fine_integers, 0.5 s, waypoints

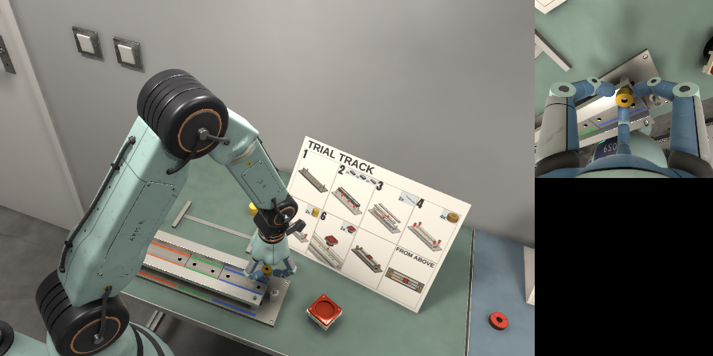R 326 -219 57, 0 0 -100, -88 -47 0, 28, tips 0 -22 132, 19 11 133, -20 11 132. Base. Camera -270 -376 1011, 67 20 -71, 34 -94 6
32614,-21941,5681,-26905,16180,9,2823,0,-2156,13160,1909,1146,13272,-1965,1098,13219,0,0,0

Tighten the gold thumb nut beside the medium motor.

32604,-21944,5605,-26609,16728,101,1937,0,-1747,13279,1488,847,13279,-1565,895,13317,-1,0,0
